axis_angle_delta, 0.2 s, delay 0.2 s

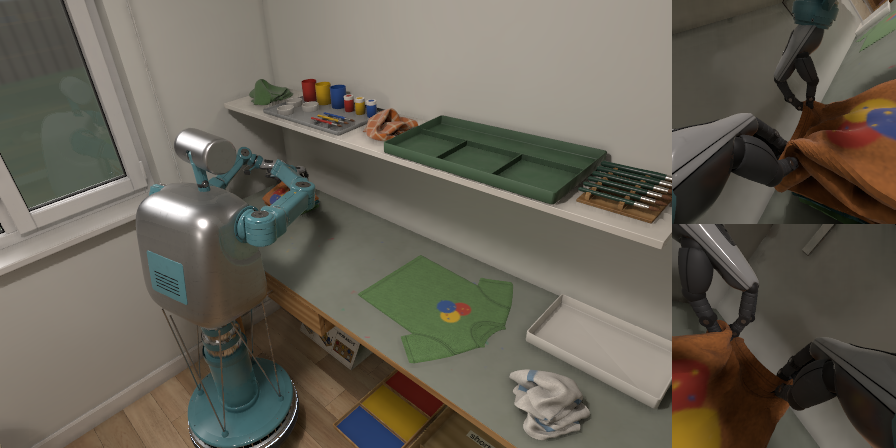R 696 80 930, 30 2 -95, 95 7 30, 0, tips 12 46 122, 22 53 125, 5 57 127. L 709 206 919, 21 -30 -93, -55 75 -36, 0, tips 21 -45 121, 23 -61 126, 5 -58 125. Base. Camera -763 -1158 1875, 69 50 -52, 54 -83 -9

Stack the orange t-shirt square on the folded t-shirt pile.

right position: 1.6 -0.1 -2.7; rotation: 0.02 0.70 -0.72 3.2; thumb: 0.8 3.2 -1.9; index: -0.2 -2.5 -1.3; middle: 0.0 -1.8 -1.0
left position: 1.6 -0.2 -1.8; rotation: 0.89 0.39 -0.25 1.7; thumb: 0.0 -3.0 -1.9; index: -0.4 2.9 -1.4; middle: 0.0 1.3 -0.6
base: 0.0 0.0 0.0
